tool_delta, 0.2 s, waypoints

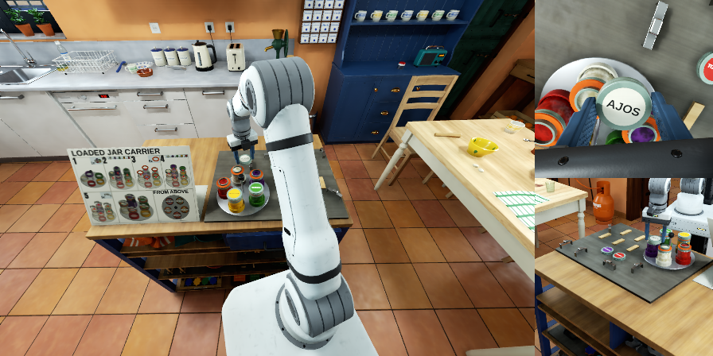R -96 546 622, 0 100 1, 89 -1 46, 57. Camera 686, 0 73 68, 100 0 0

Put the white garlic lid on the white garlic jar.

R506477498501500500494
